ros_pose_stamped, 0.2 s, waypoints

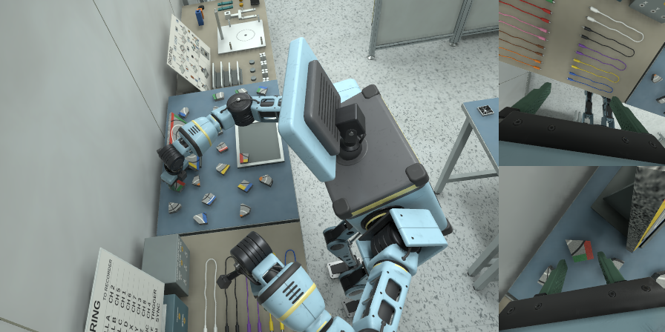R 679 -310 917, 17 -18 -97, -72 -70 0, 58. L 418 271 1172, -1 0 -100, 0 -100 0, 110. Base. Camera 372 616 2158, 1 -59 -80, -97 19 -15
right_pose: {position: {x: 0.6788, y: -0.3101, z: 0.9167}, orientation: {x: 0.914, y: -0.386, z: 0.115, w: 0.048}}
right_gripper: {position: 0.0575}
left_pose: {position: {x: 0.4182, y: 0.2711, z: 1.1723}, orientation: {x: 1.000, y: 0.000, z: -0.003, w: 0.000}}
left_gripper: {position: 0.1100}
base: {forward: 0.0000, left: 0.0000, turn_left: 0.000}

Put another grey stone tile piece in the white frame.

right_pose: {position: {x: 0.6829, y: -0.3140, z: 0.9061}, orientation: {x: 0.914, y: -0.386, z: 0.115, w: 0.048}}
left_pose: {position: {x: 0.4183, y: 0.2711, z: 1.1723}, orientation: {x: 1.000, y: 0.000, z: -0.003, w: 0.000}}
